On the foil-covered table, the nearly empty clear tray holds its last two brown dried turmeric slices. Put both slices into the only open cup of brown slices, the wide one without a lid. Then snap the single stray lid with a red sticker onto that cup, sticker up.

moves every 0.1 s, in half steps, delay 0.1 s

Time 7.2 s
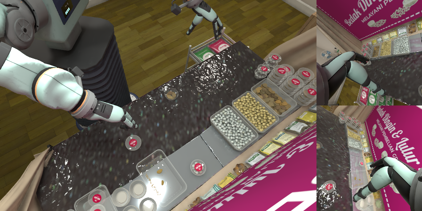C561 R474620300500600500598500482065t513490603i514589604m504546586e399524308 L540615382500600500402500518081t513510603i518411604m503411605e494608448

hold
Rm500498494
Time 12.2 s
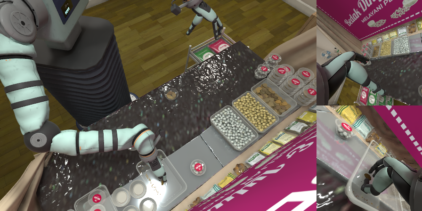C561 R502694280503600499545498411010t514524590i515555591m505537563e418628294 L540615382500600500402500519081t513510603i518411604m503411605e494608448

R499496502t500504500i500496500
R499494502
Ri500496500
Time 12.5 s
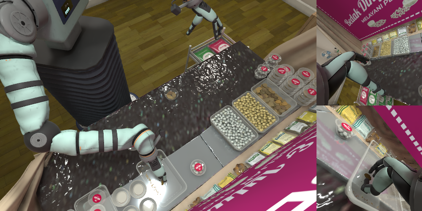C561 R502694280503600500545498411009t514524590i515555591m505537563e418628294 L540615382500600500402500519081t513510603i518411604m503411605e494608448

Rt500502500i500496500
Ri500496500
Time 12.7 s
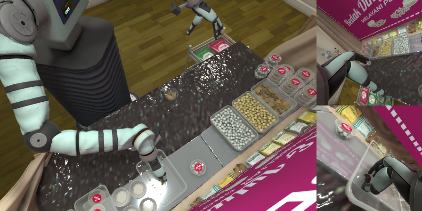C561 R502694280503600500545498411005t514527590i515552591m505537563e418628294 L540615382500600500402500518081t513510603i518411604m503411605e494608448

Rt500501500i500496500
Rt500498500i500499500
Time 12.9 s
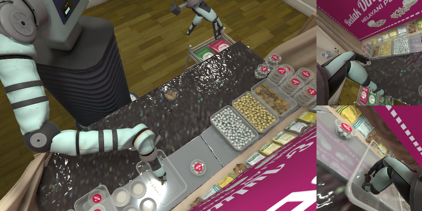C561 R502694280503600499545498411003t514528590i515550591m505537563e418628294 L540615382500600500402500518081t513510603i518411604m503411605e494608448

Rt500500499i500498499m500500498
Rt501501498m500500497
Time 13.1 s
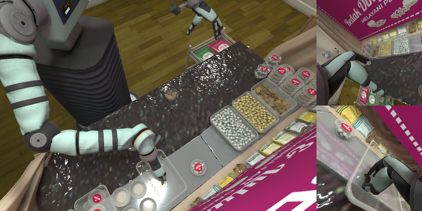C561 R502694280503600499545498411003t514527590i515549592m505537563e418628294 L540615382500600500402500518081t513510603i518411604m503411605e494608448

Rt501503499i501496499
Rm500500497
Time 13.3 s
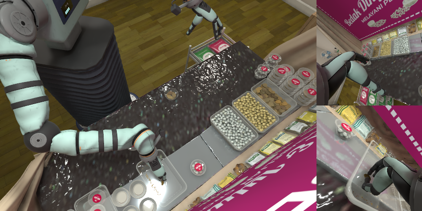C561 R502694280503600499545498411003t514527590i515549591m505537561e418628294 L540615382500600500402500518081t513510603i518411604m503411605e494608448

Rm500500497
Rt500504499i500497498
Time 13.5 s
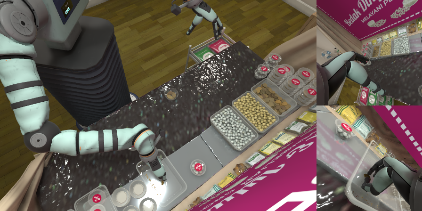C561 R502694280503600499545498411003t515527590i516548592m505537560e418628294 L540615382500600500402500518081t513510603i518411604m503411605e494608448

R499488502m500500497
R499478502e501488489
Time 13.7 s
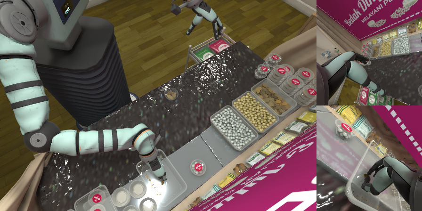C561 R502694280503600499545498411003t515527590i516548592m506537558e418628294 L540615382500600500402500518081t513510603i518411604m503411605e494608448

R497464501
R498452504
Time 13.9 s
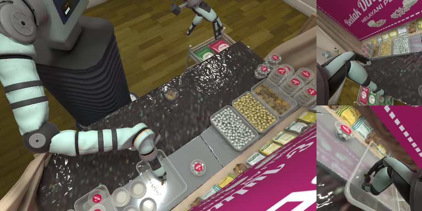C561 R502692280503600499545498411003t515527590i515548591m506537556e418626293 L540615382500600500402500518081t513510603i518411604m503411605e494608448

R498444508
R500444516500496500500
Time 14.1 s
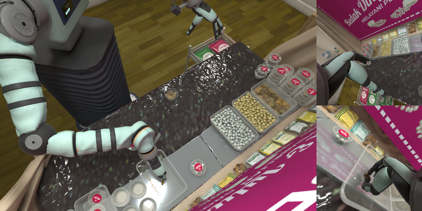C561 R502687280504600499545498411003t515527590i515548591m506537556e418625291 L540615382500600500402500518081t513510603i518411604m503411605e494608448

R505446537500488500500
R508450559502482501500
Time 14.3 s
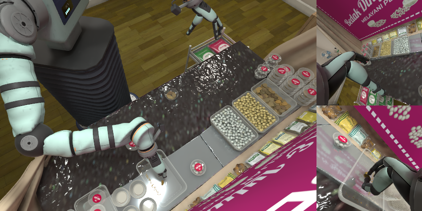C561 R502681282504600499546498411003t515527590i515548591m506537556e417623290 L540615382500600500402500518081t513510603i518411604m503411605e494608448

R512464582502476501500
R516482600499472502500e523510513
